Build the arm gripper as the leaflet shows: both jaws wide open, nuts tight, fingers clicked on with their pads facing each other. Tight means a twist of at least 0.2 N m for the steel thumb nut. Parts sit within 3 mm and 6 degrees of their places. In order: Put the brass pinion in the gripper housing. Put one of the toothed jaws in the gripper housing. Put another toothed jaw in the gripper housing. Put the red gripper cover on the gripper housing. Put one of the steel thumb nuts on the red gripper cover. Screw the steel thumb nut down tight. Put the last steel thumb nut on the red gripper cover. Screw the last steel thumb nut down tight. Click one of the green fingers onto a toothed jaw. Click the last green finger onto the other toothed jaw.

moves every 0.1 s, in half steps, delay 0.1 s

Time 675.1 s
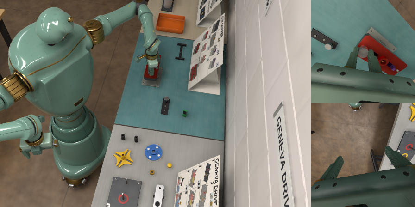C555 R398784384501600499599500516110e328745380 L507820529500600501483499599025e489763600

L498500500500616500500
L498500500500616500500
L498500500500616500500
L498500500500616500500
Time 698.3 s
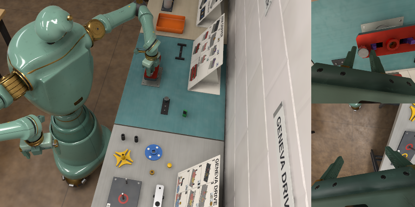C555 R398784384501600499599500516110e328744380 L506821530500600501544499590035e489764599

L498498502500384500500
L500500502500384500500
L500500500500398500500
L500498500500476500500
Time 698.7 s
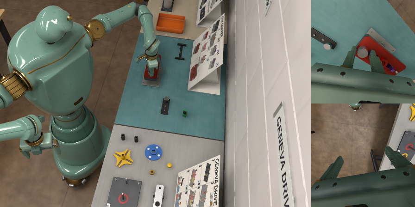C555 R398784384501600499599500516110e328744380 L506820529500600501462499593035e488764600

L500498500500562500465
L500500500500608500500
L500500500500616500500
L500500500500616500500
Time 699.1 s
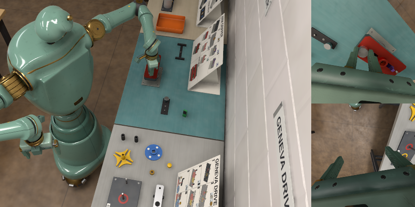C555 R398784384501600499599500516110e328744380 L506820529500600501482499598025e488764599

L500500500500616500500
L500500500500616500500
L500500498500616500500
L500500498500616500500
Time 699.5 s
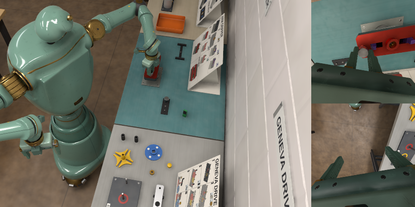C555 R398784384501600499599500516110e328744380 L507820530500600501561499579025e488764599

L498500498500616500500
L498500500500616500500
L498502500500616500500
L498500500500616500500
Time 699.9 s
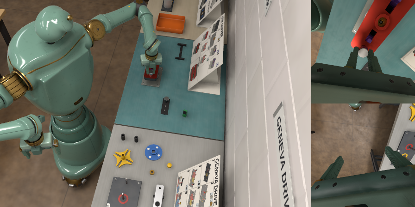C555 R399784384500600499599500516110e328744380 L507820530501600500600499507025e488764599

L498500498500616500500
L498500498500616500500
L498500498500616500500
L498500500500616500500
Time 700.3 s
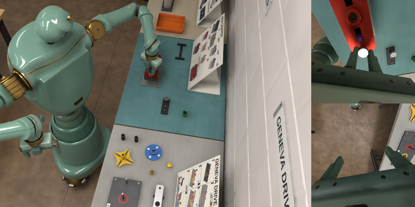C555 R399784384500600499599500516110e328744380 L508820530501600500572499431025e489765599

L498502500500616500500
L498500500500616502500
L498500500500616502500
L498500500500618500500
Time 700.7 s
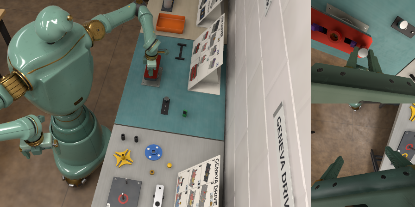C555 R398784384501600499599500516110e328744380 L508820529500600499497499400025e488765599

L498500500500618500500
L498502500500616500500
L498502500500608500500
L498502500500570500500
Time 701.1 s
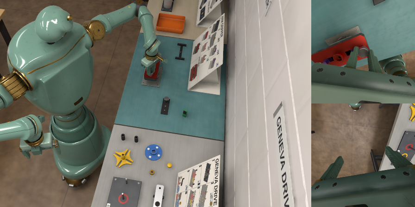C555 R398784384501600499599500516110e328744380 L508821529500600500424499435025e489765599

L498502500500528500500
hold
hold
L500500500
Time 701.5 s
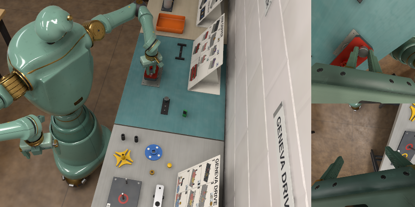C555 R398784384501600499599500516110e328744380 L508821529500600500408499462025e488765599

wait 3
L500500500500500500514
L500500500500500500512
hold
hold
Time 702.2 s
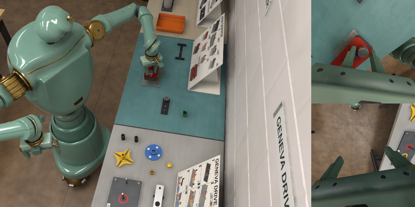C555 R398784384501600499599500516110e328744380 L508821529499600500408499462037e489766599

L498498500
L498486502
L500474500
L507470489500480500500
L518474476500454500500
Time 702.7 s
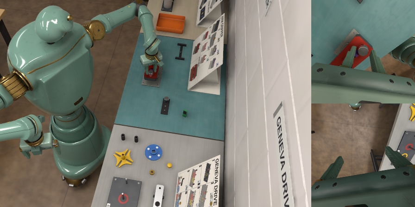C555 R398784384501600499599500516110e328744380 L508818529500600500408500462037e488765599

L529486465500436500500
L532500460500428500508
L532512460500426500500
L532516462500426500500
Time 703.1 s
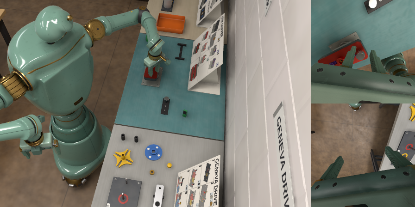C555 R399784384500600499599500516110e328744380 L513815523499600499430499428044e494773592

L532518462500426500500
L530520463500426500500
L530524463500426498500
L530526463500426498500
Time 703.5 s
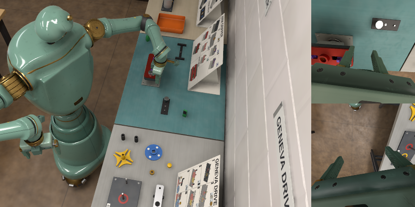C555 R398784384501600499599500516110e328744380 L520819515499600499477499403045e498778583

L530528463500426498500
L530532461500426498500
L528536461500428498500
L526540463498432498500
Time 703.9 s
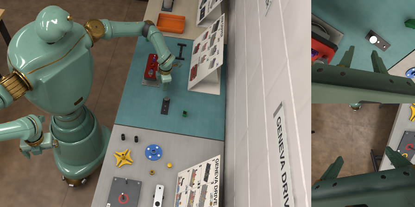C555 R398784384501600499599500516110e328744380 L526825507500600500530500405045e502781574

L519538472498450498500
L512534483500468500500
L505522493500484500500
hold
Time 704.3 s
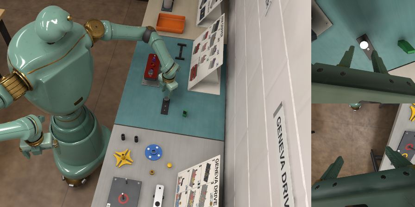C555 R398784384501600499599500516110e328744380 L531833501500600500563500422045e503785568

hold
hold
L500512500
L502528500
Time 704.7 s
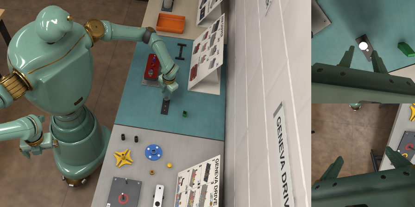C555 R398784384501600499599500516110e328744380 L531834501501600499565499424045e503786567

L500538500
L500540500
L500532500
L498520500498500498460
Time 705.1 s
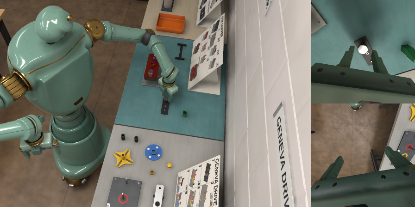C555 R398784384501600499599500516110e328744380 L531841501500600500565499424045e502789567

L498508500500500498460
L500502502500500500460
L500500500500500500490
L500498500500500500490
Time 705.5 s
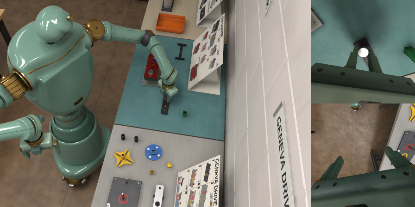C555 R398784384501600499599500516110e328744380 L531844501501600499564499424025e501790567

L500486500500500500490
L500472502500496500500
L495450515500480500500
L493436529500460500500
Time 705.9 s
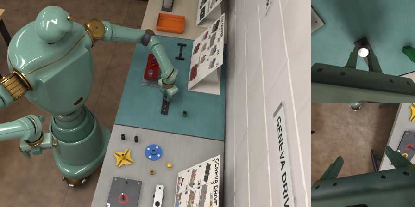C555 R399784384500600499599500516110e328744380 L531841501501600499565499424025e502789567

L488436543500440500500
L485446554500424500500
L484456560500418502500
L484462560500418502500
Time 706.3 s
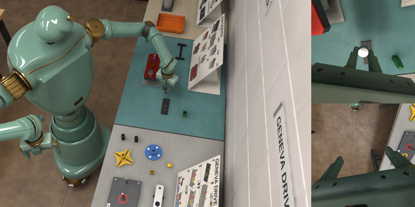C555 R398784384501600499599500516110e328744380 L529829509502600499590498455025e501780576

L486466560500418502500
L486470560500418502500
L484474560500418500500
L484474560500418500500
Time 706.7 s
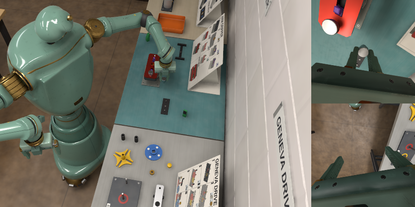C555 R398784384501600499599500516110e328744380 L525822521501600500599499513025e497771588

L484476558500418502500
L486476558500418502500
L486480556500418502500
L486482558500418500500
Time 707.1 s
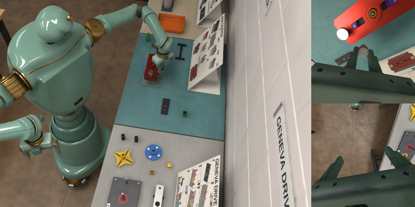C555 R398784384501600499599500516110e328744380 L522817533501600501575499566025e490764598

L484484558500418500500
L484482558500420500500
L486484558500420502500
L486486556500420502500
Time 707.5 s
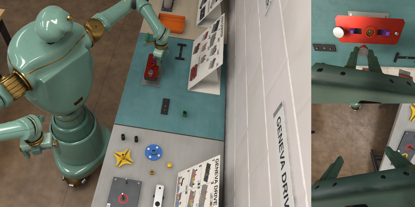C555 R398784384501600499599500516110e328744380 L519814545501600501525499597025e481756606

L486490556500420500500
L486490558500418500500
L484494558500418500500e450462521
L483500554500422500500e455470517
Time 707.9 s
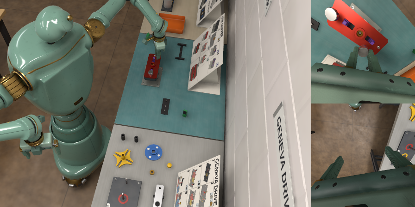C555 R398784384501600499599500516110e328744380 L516812556500600501467499594025e471747612

L487508546500432500500e463476512
L492514539500446500500e473478507
L495520527502464500500e486490503
L496520517502482500500
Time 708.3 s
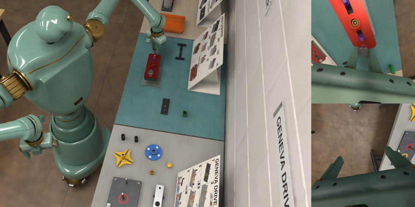C555 R398784384500600499599500516110e328744380 L513813566499600500426499567025e463742615

L499512506500494500500
hold
hold
L498500498500500500500
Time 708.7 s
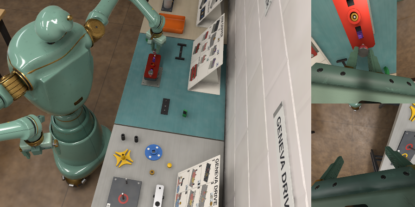C555 R398784384501600499599500516110e328744380 L513816568499600501421499561025e462741615

hold
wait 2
L502502502
L502506504
L502508504
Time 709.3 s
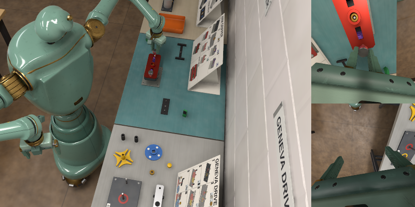C555 R398784384501600499599500516110e328744380 L513817568499600501421499561025e462742615

L500506502
L500504500
L500506500
L500508500
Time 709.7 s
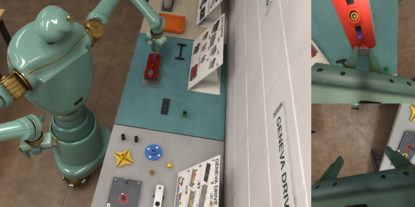C555 R398784384501600499599500516110e328744380 L513818568499600501421499561025e463742615

L500508500
hold
hold
hold
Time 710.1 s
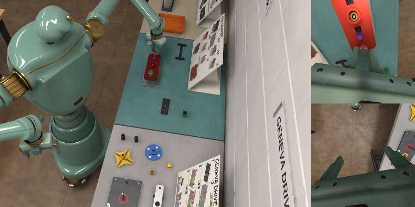C555 R398784384501600499599500516110e328744380 L513819568499600501421499561025e463742615

L500502498498546498500
L500502498498592498500e495518507
L500502498500614500500
L500502498500616500500
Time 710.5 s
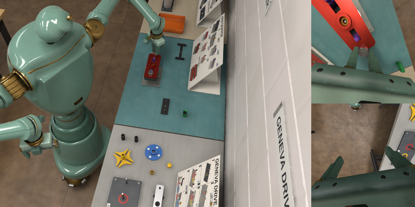C555 R398784384501600499599500516110e328744380 L513819568500600501451499587025e463744615

L500502498500618500500e497520506
L500502498500618500500
L500502498500618500500
L500502498500618500500e498516504
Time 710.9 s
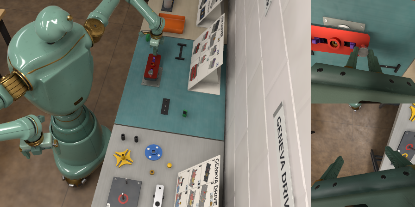C555 R398784384501600499599500516110e328744380 L513819568500600501532499595025e462747616

L500504498500618500500
L500504498500618500500e498518504
L500504498500616500500
L500504500500618500500e500522502
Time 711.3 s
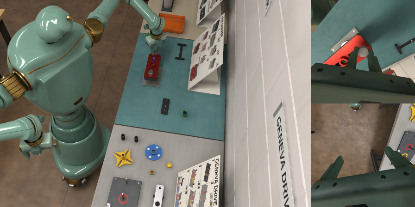C555 R398784384501600499599500516110e328744380 L513819569501600500592499539025e462750617

L498504500500618500500
L498504500500618500500
L500504500500618500500e498516502
L500504500500618500500
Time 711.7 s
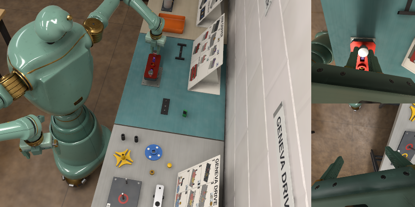C555 R398784384501600499599500516110e328744380 L513820569501600500591499458025e462753617

L500504500500618500500
L500504502500618500500e500518500
L500504500500618500500
L500504500500618500500
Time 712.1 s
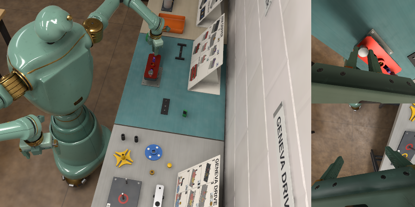C555 R398784384501600499599500516110e328744380 L514820569500600499529499404025e461757618

L500504500500618500500e500518500
L500504500500602500500
L500504500500524500500
L500504502500440500514e502494498
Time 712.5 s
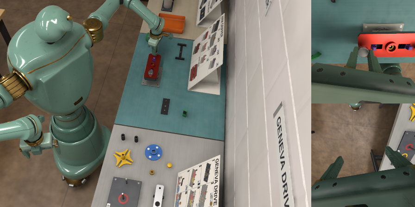C555 R398784384501600499599500516110e328744380 L514820568500600499458499409025e461760618

L500504502500396500510
L500504500500384500500
L500500500500382500500e504486498
L500498500500384500500
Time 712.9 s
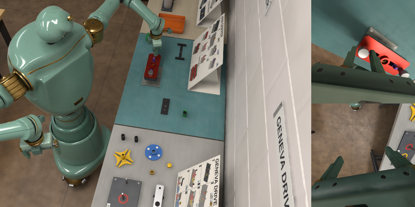C555 R399784384500600499599500516110e328744380 L514820569500600499530499405035e461757618

L500498500500386500500e500488500
L500498500502384500500
L500498498502384500500
L500498498500384500500e502488498
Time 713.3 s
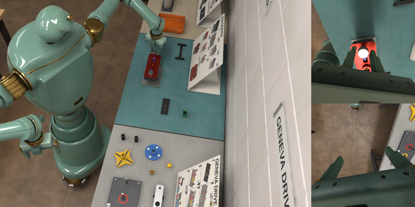C555 R398784384501600499599500516110e328744380 L514820569501600500591500458035e461754618

L500498500500384500500
L500496500500382500500
L500498500498384502500e502486498
L498498500498384500500
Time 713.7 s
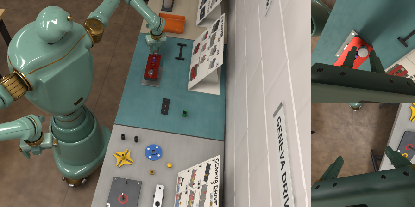C555 R398784384501600499599500516110e328744380 L513820569500600501592499539035e462751617

L500500500500384500500
L500500500500384500500e500484498
L500500500500384500500
L500500500500384500500e500488498
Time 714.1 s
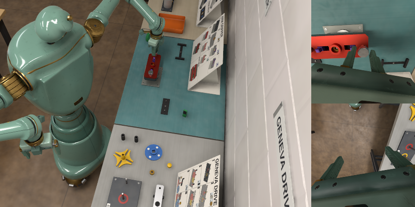C555 R398784384501600499599500516110e328744380 L513820568500600500532500595035e462747616

L498500500500386500500
L500498500500384500500
L500500500500384500500e502482496
L500500500500398500500
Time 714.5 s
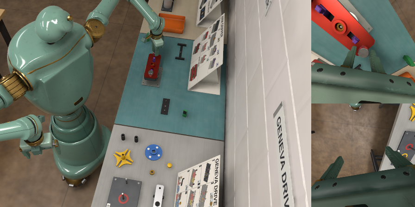C555 R398784384501600499599500516110e328744380 L513820568500600501451499587035e463744615

L500498500498476500500
L500498502500562500465e498514504
L500500500500608498500
L500500500498616500500
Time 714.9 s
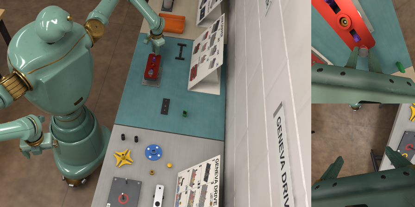C555 R398784384501600499599500516110e328744380 L513820568500600500452500588025e463743615

L500500500500616500500e498520504
L500500500500616500500
L500500500500616500500
L500500500500618500500e500518504
